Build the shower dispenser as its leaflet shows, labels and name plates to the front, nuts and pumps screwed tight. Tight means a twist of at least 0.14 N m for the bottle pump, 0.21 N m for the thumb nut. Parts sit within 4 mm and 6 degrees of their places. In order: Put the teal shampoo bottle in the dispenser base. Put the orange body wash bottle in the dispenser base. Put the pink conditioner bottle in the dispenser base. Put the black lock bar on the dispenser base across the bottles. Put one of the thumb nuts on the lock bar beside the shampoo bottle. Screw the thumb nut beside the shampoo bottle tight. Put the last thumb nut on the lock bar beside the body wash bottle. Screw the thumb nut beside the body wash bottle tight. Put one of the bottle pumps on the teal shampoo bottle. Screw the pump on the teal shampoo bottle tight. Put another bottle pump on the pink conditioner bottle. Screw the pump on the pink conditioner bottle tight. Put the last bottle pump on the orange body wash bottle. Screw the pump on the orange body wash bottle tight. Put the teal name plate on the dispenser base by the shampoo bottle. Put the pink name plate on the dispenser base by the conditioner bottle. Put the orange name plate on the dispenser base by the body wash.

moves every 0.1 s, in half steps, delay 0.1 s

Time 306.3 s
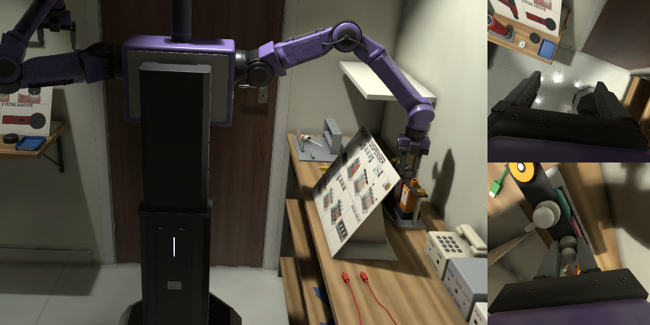C524 R646671626500600500595499470031e582563640 L341594691485590541597507522094e331599608

R502500500500632500500
R500500500500610500500
R501500502500572498500
hold
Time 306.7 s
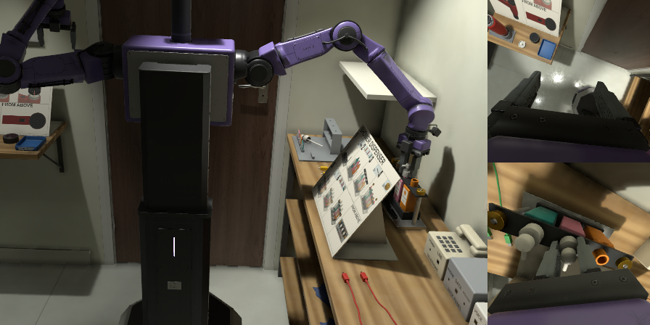C524 R646671626500600500555500416031e583564645 L341594691485590541597507522094e331599608

hold
R500500500
hold
R500500500
R500500500500498500500
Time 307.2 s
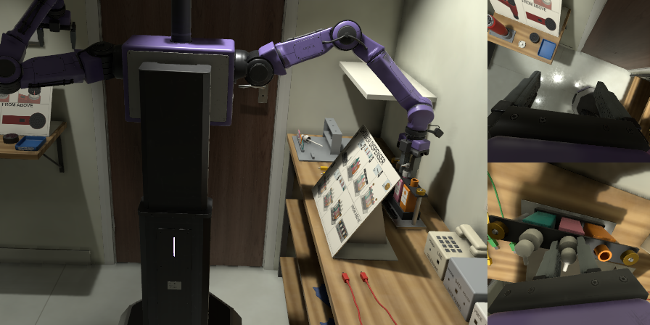C524 R646671626501600500547499412031e583564645 L341594691485590541597507522094e331599608

R500500500500496500500
hold
R500500500500496500515
R500500500500498500510
hold
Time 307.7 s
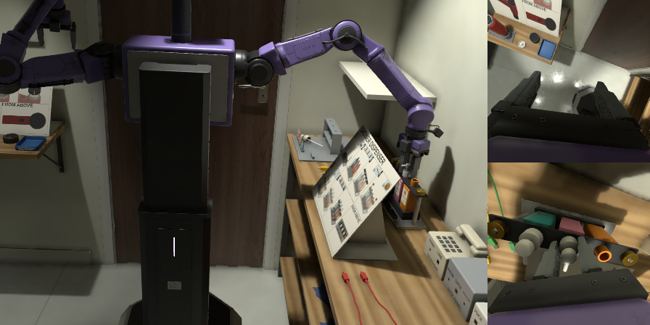C524 R646671626501600500549499413046e583564645 L341594691485590541597507522094e331599608

R500500500
R500498500
R500486500
R500470500
R500452502
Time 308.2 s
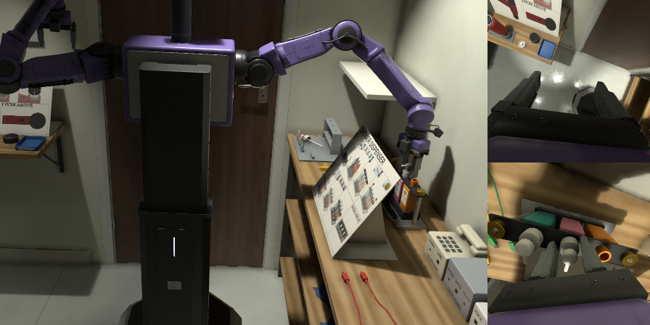C524 R646670626501600500549499413041e583563645 L341594691485590541597507522094e331599608

R495438503500494502479
R487426509499476504500
R479416519499454506500e468444506
R466406537497428514500e460438511
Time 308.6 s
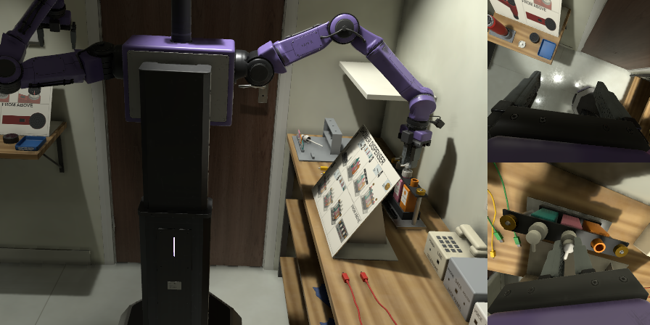C524 R646662627500600499553499415021e580558646 L342594691485590541597507522094e331599608

R452402552495410519500e457438516
R443406562495402530500
R440410568494404533500
R434418568495404538500
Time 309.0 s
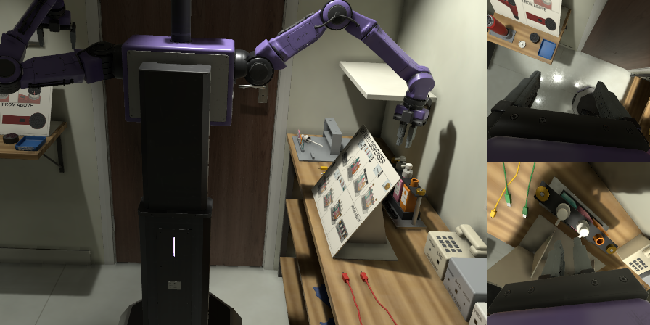C524 R639646634492600496584504446020e573547648 L341594691485590541597507522094e331599608

R428424565496408540500
R432440551502422535500
R439454537503438528500
R448468526507448520500
